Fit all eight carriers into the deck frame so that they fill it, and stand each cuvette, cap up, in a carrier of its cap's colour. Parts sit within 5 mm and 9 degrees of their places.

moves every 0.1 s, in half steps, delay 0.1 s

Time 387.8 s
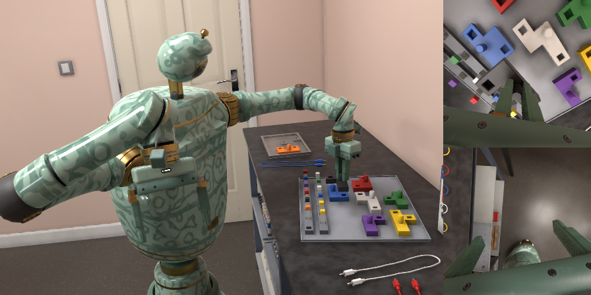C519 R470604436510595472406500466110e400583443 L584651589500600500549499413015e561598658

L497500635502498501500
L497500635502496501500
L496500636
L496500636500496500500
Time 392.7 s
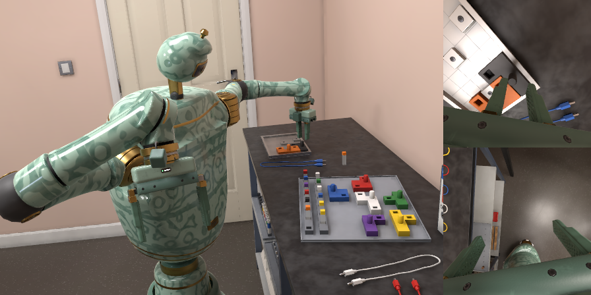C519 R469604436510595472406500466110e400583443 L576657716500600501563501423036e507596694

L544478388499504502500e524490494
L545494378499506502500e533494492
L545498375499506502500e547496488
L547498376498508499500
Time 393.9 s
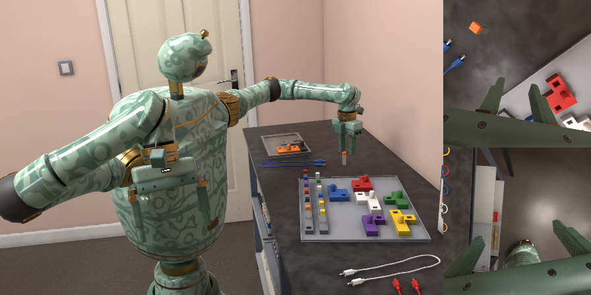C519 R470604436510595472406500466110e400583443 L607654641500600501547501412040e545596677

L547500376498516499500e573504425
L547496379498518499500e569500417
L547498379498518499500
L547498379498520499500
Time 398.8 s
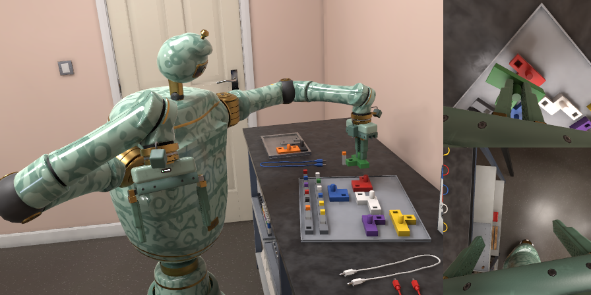C519 R470604436510595472406500466110e400583443 L608651630501600500541499409015e549596673

L444500623502468501500
L445500622499466502500
L445500622499464502500
L445500622502462501500
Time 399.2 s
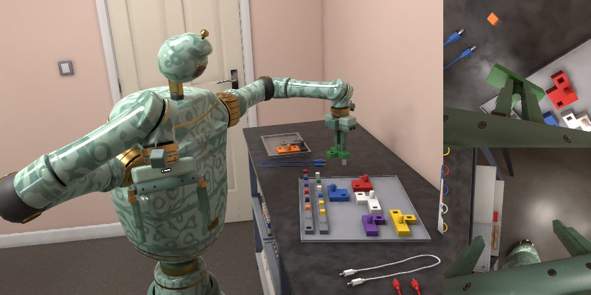C519 R470604436510595472406500466110e400583443 L596651655501600499562499421015e530594686

L445500622502460501500e411498539
L446498620502456501500e418500530
L446500620500454500500e421498524
L445500622500452500500e426498518
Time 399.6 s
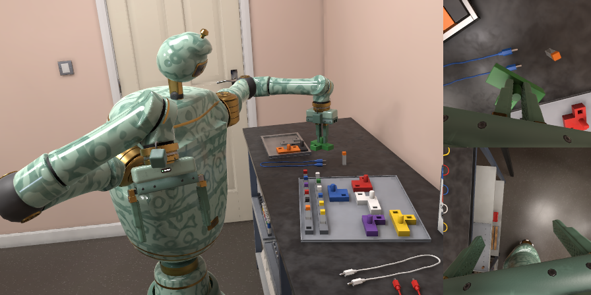C519 R470604436510595472406500466110e400583443 L584651681501600500583499444015e512594693

L445500619500450500500e434496512
L445500622502446501500e445494508
L446498620502444501500e454494505
L446498620502440501500e468496504
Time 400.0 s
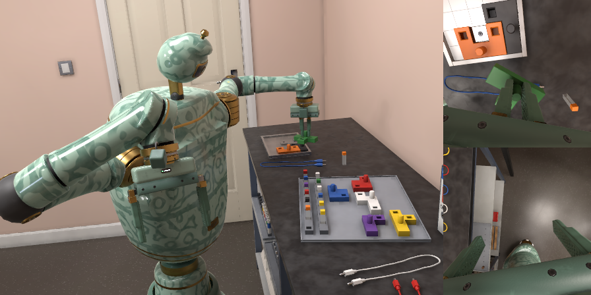C519 R470604436510595472406500466110e400583443 L572651706500600500598500480015e500593695

L446500620502440501500e477496502
L450502616502440501500e487494499
L452510607503442500500e499502502
L465528583503454500500
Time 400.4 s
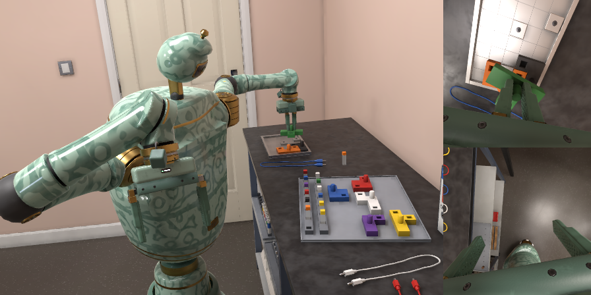C519 R470604436510595472406500466110e400583443 L560652729500600500597500523015e497593695

L477546554503470500500
L492548525501486498500
L499540507
L503522500
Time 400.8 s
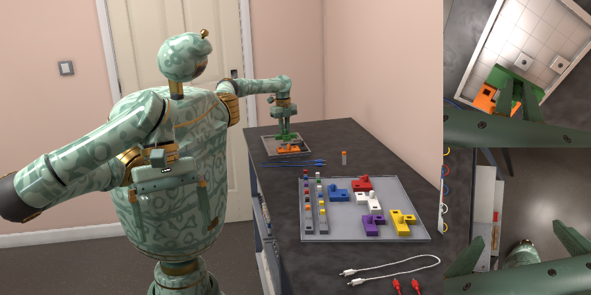C519 R470604436510595472406500466110e400583443 L557661737500600500593500536015e499596695

L501510498
hold
hold
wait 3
L500500497
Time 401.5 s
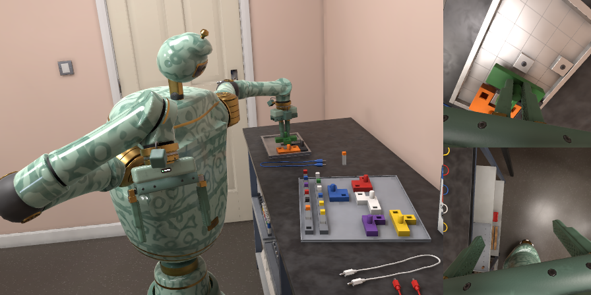C519 R470604436510595472406500466110e400583443 L557663737500600500593500536015e499597695

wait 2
L500498500
hold
L499498502
L492502506
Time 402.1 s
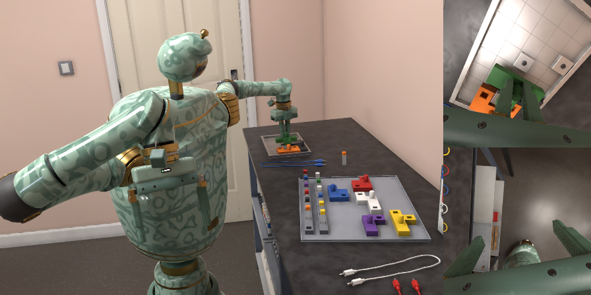C519 R470604436510595472406500466110e400583443 L557663736500600500593500536015e499597695

L486506509
L488512508
L495516503
L500514497
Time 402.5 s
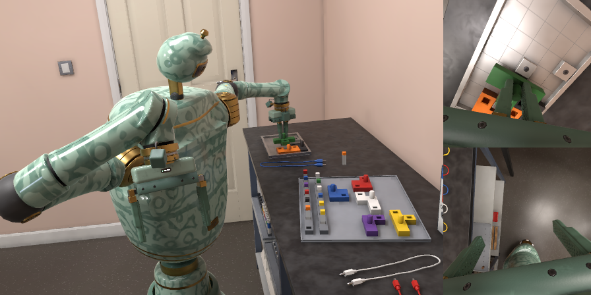C519 R469604436510595472406500466110e400583443 L555665738500600500593500536015e498598695

L501510493
L501508496
L501510498
L503512500
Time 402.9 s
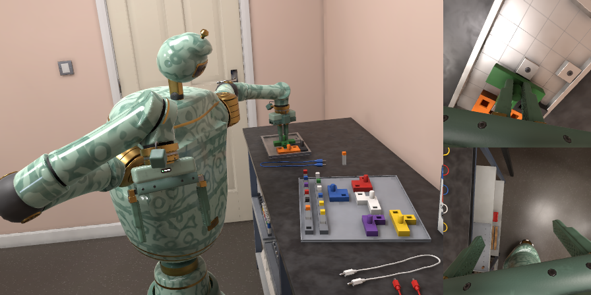C519 R469604436510595472406500466110e400583443 L556668737500600500593500536015e498599695

L503514500
L503508500
hold
hold
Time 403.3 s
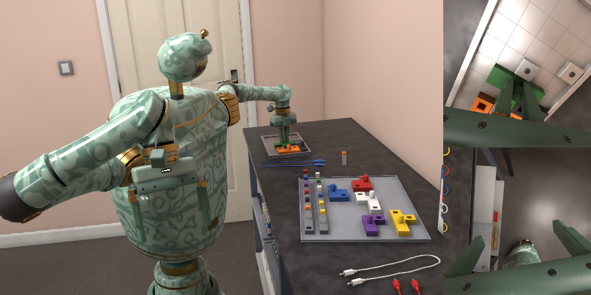C519 R470604436510595472406500466110e400583443 L556670737500600500593500536015e499599695

hold
L500500500500500500516
hold
hold
hold
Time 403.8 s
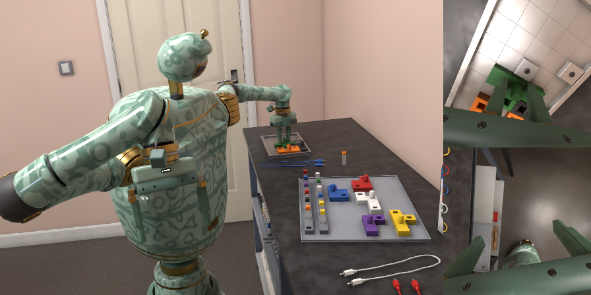C519 R470604436510595472406500466110e400583443 L556670737500600500593500536031e499599695

L500486500e497500500
L499460502e492490501
L502440486e489474504
L508428460499502502500e479462500
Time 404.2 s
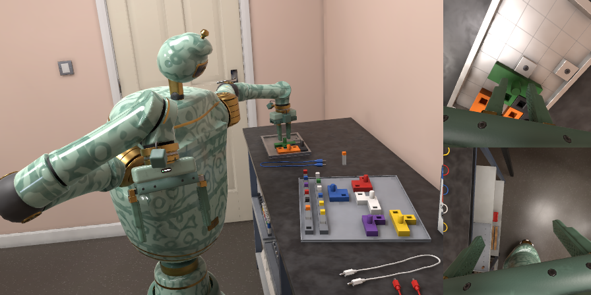C519 R470604436510595472406500466110e400583443 L557661735500600500593500536031e497597695

L519440426499506502509e479462500
L530464399499508502500e484470500
L535486380499510502500e493478499
L535496374499512502500e504484498
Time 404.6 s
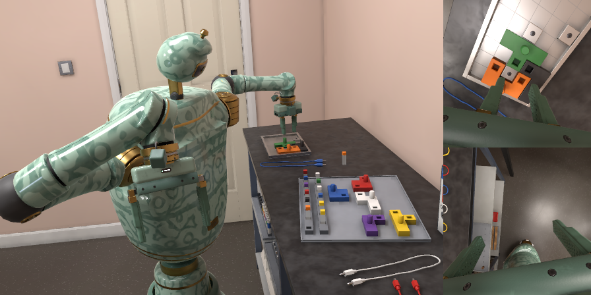C519 R470604436510595472406500466110e400582443 L562654717500600501595500531040e494590695

L535500374499514502500e513488498
L535502374497516500500e525490498
L536500373497520500500e537492497
L535500371497522500500e545498497
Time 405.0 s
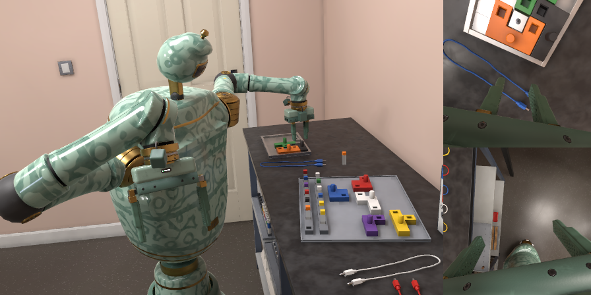C519 R470604436510595472406500466110e400583443 L570654692500600501598500520040e499588695

L536500370499522502500e559502493
L535500374499524502500e567504490
L535500374497526500500e574510485
L535500377498528499500e579510479
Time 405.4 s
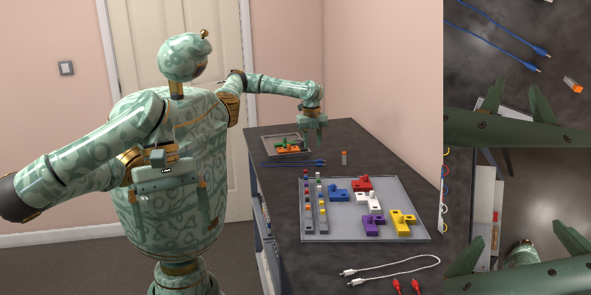C519 R470604436510595472406500466110e400583443 L579654665500600501600500503040e513589693

L537500375498530499500e589518471
L535500374500530500500
L535498377500532500500
L534500378500534500500
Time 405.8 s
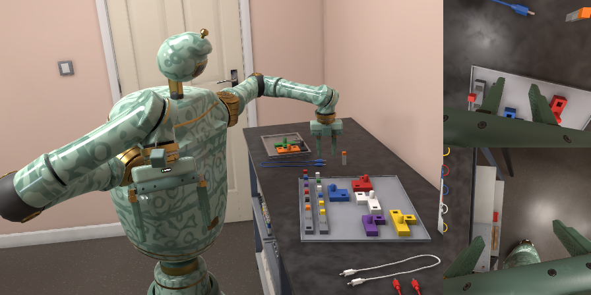C519 R470604436510595472406500466110e400582443 L587654639500600501598500481040e532593685

L535498377497536500500
L537498375497538500500
L537500378498540499500
L537498378500542497500
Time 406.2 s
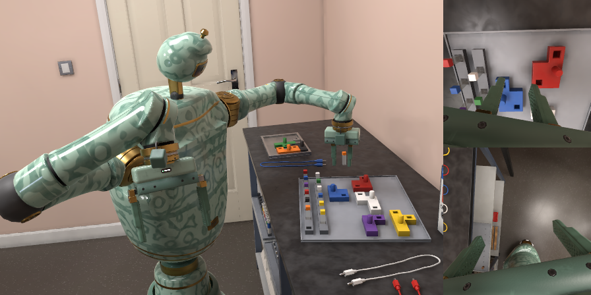C519 R470604436510595472406500466110e400583443 L595654613499600500589501455040e551598670

L535498377498544499500
L537498375498546499500
L538500377498548499500
L538498377500550497500
